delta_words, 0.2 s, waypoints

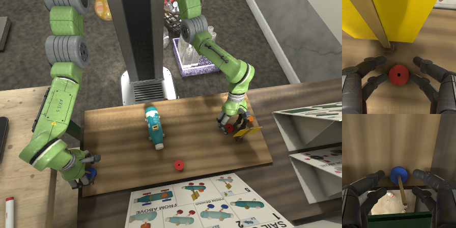R -277 682 67, 3 100 -9, 22 -9 -97, 48, tips 18 -32 147, 18 32 147, -18 32 147, -18 -32 147. L 298 699 252, 12 85 -51, -97 0 -23, 45, tips 18 32 146, 18 -29 146, -18 -29 146, -18 29 146. Base. Camera 740, 4 91 41, 100 -5 0

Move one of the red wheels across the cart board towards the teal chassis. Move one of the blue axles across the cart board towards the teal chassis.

R right 1 down 24 near 2 tipaway 0 close 9t500502500i500498500m500498500r500502500 L right 1 down 7 near 4 tipaway 0 open 1t500498501i500502501m500502501r500498501 B500500500
